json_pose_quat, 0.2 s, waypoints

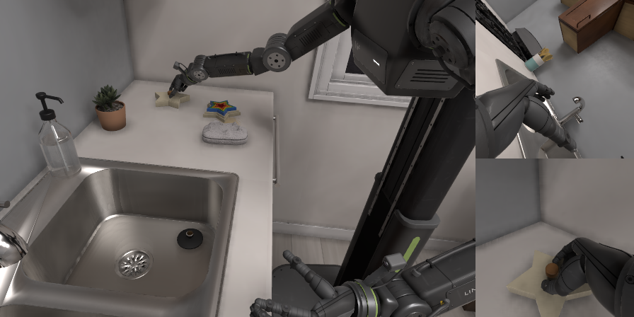R 653 -505 951, 58 12 -81, 21 -98 0, 22, tips 13 15 104, 13 64 105, 5 36 63, -9 34 56, -18 33 50. L 347 409 1072, 84 -51 17, -52 -86 -3, 81, tips 13 10 103, 18 -89 104, 3 -89 105, -11 -90 102, -24 -88 86. Base. Camera 427 674 1472, -4 -82 -58, -100 2 5
{"right": {"position": [0.653, -0.505, 0.951], "rotation": [0.033, -0.945, -0.101, -0.308], "gripper": 0.022, "thumb": [0.013, 0.015, 0.104], "index": [0.013, 0.064, 0.105], "middle": [0.005, 0.036, 0.063], "ring": [-0.009, 0.034, 0.056], "little": [-0.018, 0.033, 0.050]}, "left": {"position": [0.347, 0.409, 1.072], "rotation": [0.195, 0.616, -0.185, 0.740], "gripper": 0.081, "thumb": [0.013, 0.010, 0.103], "index": [0.018, -0.089, 0.104], "middle": [0.003, -0.089, 0.105], "ring": [-0.011, -0.090, 0.102], "little": [-0.024, -0.088, 0.086]}, "base": [0.000, 0.000, 0.000]}

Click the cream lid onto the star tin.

{"right": {"gripper": 0.018, "thumb": [0.013, 0.020, 0.104], "index": [0.013, 0.059, 0.105]}, "left": {"position": [0.346, 0.409, 1.072]}}
